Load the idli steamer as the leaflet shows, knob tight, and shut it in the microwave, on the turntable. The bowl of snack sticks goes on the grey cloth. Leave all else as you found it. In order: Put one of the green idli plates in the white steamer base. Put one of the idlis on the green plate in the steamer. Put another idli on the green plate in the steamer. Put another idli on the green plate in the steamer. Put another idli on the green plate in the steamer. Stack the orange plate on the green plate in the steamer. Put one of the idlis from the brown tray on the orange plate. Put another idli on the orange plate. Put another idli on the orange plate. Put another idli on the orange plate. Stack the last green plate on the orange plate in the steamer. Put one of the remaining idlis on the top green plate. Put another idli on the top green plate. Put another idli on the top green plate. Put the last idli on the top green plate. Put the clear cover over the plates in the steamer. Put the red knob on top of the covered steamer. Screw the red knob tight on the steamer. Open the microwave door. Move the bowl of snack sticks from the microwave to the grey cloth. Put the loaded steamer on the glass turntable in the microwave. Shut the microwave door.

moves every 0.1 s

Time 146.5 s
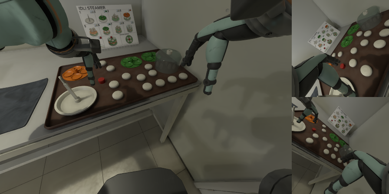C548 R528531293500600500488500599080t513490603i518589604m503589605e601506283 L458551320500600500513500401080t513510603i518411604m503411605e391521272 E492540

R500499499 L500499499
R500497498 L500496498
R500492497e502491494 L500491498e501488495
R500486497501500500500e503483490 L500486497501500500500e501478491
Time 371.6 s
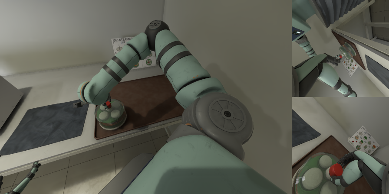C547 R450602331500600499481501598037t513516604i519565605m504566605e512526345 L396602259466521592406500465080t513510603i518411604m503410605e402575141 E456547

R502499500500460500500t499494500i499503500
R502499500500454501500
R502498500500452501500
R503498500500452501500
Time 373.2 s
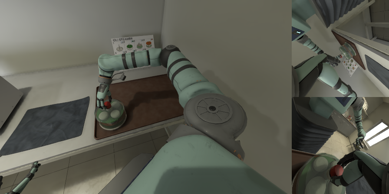C547 R450602330500600500466500406033t513516605i518562606m504563606e527548351 L395602258466521592406500465080t513510603i518411604m503410605e402575141 E456547

R502499500500508500500t500501500i499498500m500499500
R503500500500525499500t500508498i499495499m500495499
R502500500500539499500t501514497i499491498m500493499e527486501
R502499501500545500500t502516496i499489497m500494498
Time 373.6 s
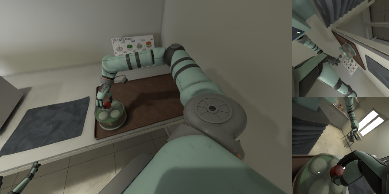C547 R450602330501600500437501423030t512518604i518560606m504562605e533545352 L395602258466521592406500465080t513510603i518411604m503410605e401575141 E456547

R502499501501547501500
R501499500500546501500t502513497i499488497m500494498
R502499500499544501500
R503499501500543500500
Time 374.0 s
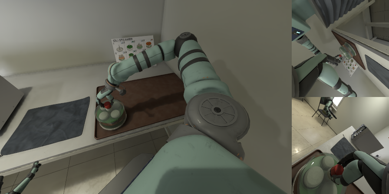C547 R449603331501600500402501481029t513519604i518561605m503562605e540535351 L395603259466521592406500465080t513510603i518411604m503410605e401576142 E456547

R503498501500544500500
R502498501500545501500
R503499501500547501500
R503499500501547500500e466495497
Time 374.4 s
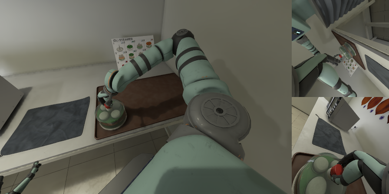C547 R450602330501600498408501539029t513519604i518561605m503562605e535533351 L395603259466521592406501465080t513510603i518411604m503410605e402575141 E456547

R502499500501547500500
R502499500501548500500t500507499i500494499m500497500e453484488
R502499500501547499500t499500500i500500501m500501500
R503498500501539499500t500499500i500501500
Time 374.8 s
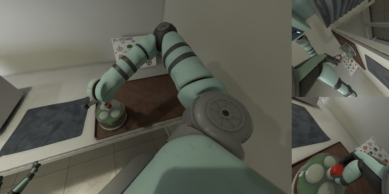C547 R450602330499600499465501594030t514519604i518562606m503562605e516527346 L396602258466521592406501465080t513510603i518411604m503410605e402575141 E456547

R503498500501526500500t499499500i499501500m500502500
Rt500498500i499501499m500502500
R503498500500497500500t500497500i500502500m500503500
R502498501500481500500t500493500i500506499m500506500
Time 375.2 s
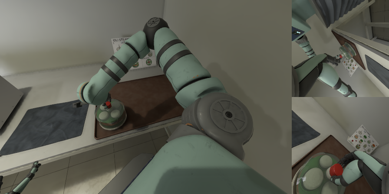C547 R450602331499600499486501599034t513517604i518564606m503564605e511524343 L396602258466521592406500465080t513510603i518411604m503410605e402575141 E456547

R502499500500465500500m500504500
R502500500500456500500i500503500
R502499500500454500500
R502498500500453501500
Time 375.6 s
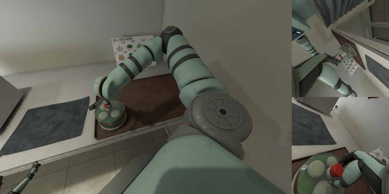C547 R450602330501600499431501572045t513511604i518569605m503568605e526532349 L395602258466521592406500465080t513510603i518411604m503410605e401575141 E456547

R502498500500452501500e538507504
R502499500500453501500
R502499500499454501500
R501499501499455501500t499500500
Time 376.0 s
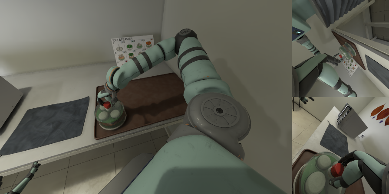C547 R450602330502600500400502509045t513510604i518569606m503568605e539533350 L395602258466521592406500465080t513510603i518411604m503410605e401575141 E456547

R499498502500457501500e503511502
R500497501500457501500
R501498500499455501500
R501498500499454501500t500504500i500496500m500496500
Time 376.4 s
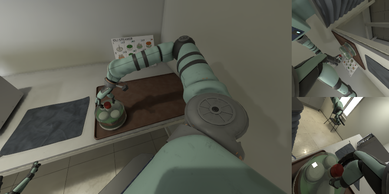C547 R450602331501600501412502453045t512510604i518569606m503568605e538540351 L395602258466521592406500465080t513510603i518411604m503410605e401575141 E456547

R501498499499453501500t500505500i500491500m500491500
R501499498500457500500t500505500i500490500m500495500
R500499498500470500500t500504500i500494500
R500499499500483500500t500504500i500500499m500501500
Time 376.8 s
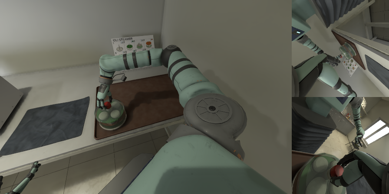C547 R450602330499600500463500407034t513515604i518561606m503563605e528548351 L395602258466521592406500465080t513510603i518411604m503410605e402575141 E456547

Rt500504500
Ri500495499m500498499
Rt500508498i500491499m500496499
Rt501506498i500492499
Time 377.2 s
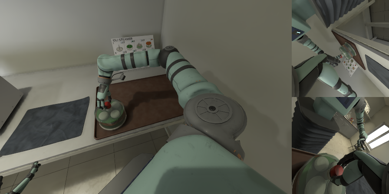C547 R450602330499600500468500405031t512517605i518560605m503562605e526548351 L395602258466521592406500465080t513510603i518411604m503410605e401575141 E456547

R501499499500501500500t501507499i499492499
R501499500500507500500t501509499m500498500
R501500501500516500500t501511498i499492498
R501500500500530500500t501512498i499491498m500497500
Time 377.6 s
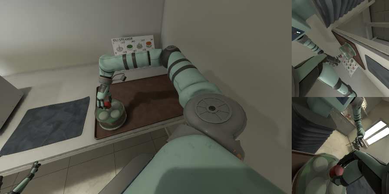C547 R450602330500600500461500408030t513517604i518559606m503561605e529548352 L395602258466521592406500465080t513510603i518411604m503410605e402575141 E456547

R501500500500542500500t501513497i499489497e526485501
R501500501500546500500t501515497i499488497m501496499
R501500502500546500500
R502500502500545500500i500487497
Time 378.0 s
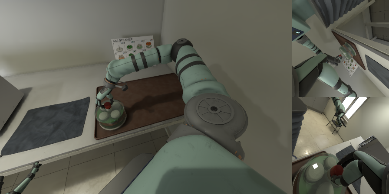C547 R449603331501600500410501456029t513518604i518560605m504561605e538540352 L395603259466521592406500465080t513510603i518411604m503410605e401576142 E456547

R503500501500544500500m500495499
R503500501500543500500
R503500502500544501500
R503500501500546501500
